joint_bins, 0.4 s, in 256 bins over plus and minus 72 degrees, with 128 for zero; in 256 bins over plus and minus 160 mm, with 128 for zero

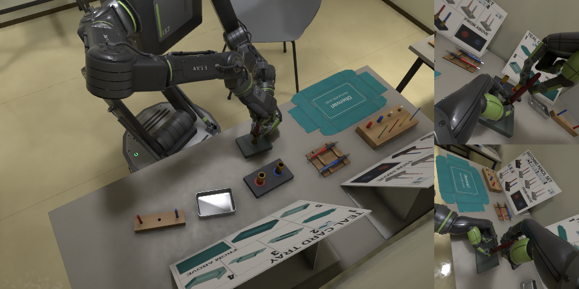R joints 118 34 -122 116 66 -49 74, 481 -81 881, 0 0 -100, 94 34 0, 5, tips 15 36 124, 24 57 125, 6 54 125, -10 43 56, -22 42 51. L joints 18 14 -35 103 44 -35 58, 484 -77 808, 1 -95 -31, -100 0 -1, 1, tips 15 -34 124, 16 -56 126, 6 -44 66, -10 -41 59, -21 -41 53. Torso joints 311. Base. Camera 714 -633 1640, -31 45 -84, 80 60 3

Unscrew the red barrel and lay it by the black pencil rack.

128 128 128 128 129 128 128 0 128 128 128 128 128 128 128 128 128 128 128 128 128 128 128 128 128 128 128 128 128 128 1 128 128 128 128 127 128 128 128 128 128 127 128 128 128 128 128 128 128 128
